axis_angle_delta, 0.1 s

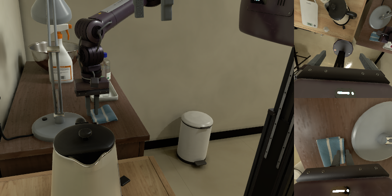R 555 -264 25, 0 0 -100, 100 7 0, 16. L 460 18 397, -8 8 -99, 16 -98 -9, 110. Camera 654 553 453, -32 -86 -41, -95 32 7

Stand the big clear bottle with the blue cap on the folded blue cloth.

right position: 0.6 0.0 1.0; rotation: -0.35 -0.93 -0.09 0.1
